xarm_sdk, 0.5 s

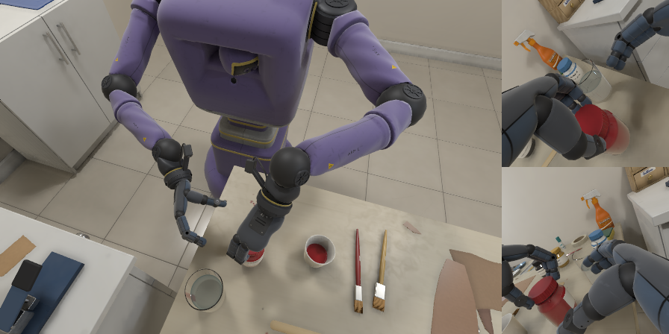R 658 115 107, 11 93 -35, 99 -11 0, 83, tips 17 -10 104, 26 90 107, 7 90 107. L 677 213 114, 0 0 -100, -96 29 0, 44, tips 17 -10 106, 26 -70 107, 7 -70 107. Camera 841 268 649, -54 -17 -83, -31 95 0
right.set_servo_cartesian([658.4, 115.0, 106.8, -179.9, -69.8, 83.4])
right.set_gripper_position(850)
right.move_thumb(16.9, -9.7, 104.4)
right.move_index(26.3, 90.0, 106.6)
right.move_middle(7.2, 90.0, 106.6)
left.set_servo_cartesian([677.3, 212.6, 113.7, -179.9, 0.2, -107.0])
left.set_gripper_position(455)
left.move_thumb(17.5, -9.8, 105.8)
left.move_index(26.3, -69.5, 106.7)
left.move_middle(7.2, -69.6, 106.7)

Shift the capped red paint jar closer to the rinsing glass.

right.set_servo_cartesian([658.5, 115.2, 106.5, -179.8, -69.8, 83.3])
right.move_thumb(16.9, -9.9, 105.2)
right.move_index(26.3, 89.7, 106.7)
right.move_middle(7.2, 89.7, 106.7)
left.set_servo_cartesian([679.9, 220.1, 90.4, -180.0, 0.1, -107.0])
left.set_gripper_position(301)
left.move_thumb(17.9, -40.6, 97.9)
left.move_index(26.3, -46.9, 100.0)
left.move_middle(7.2, -57.0, 104.0)
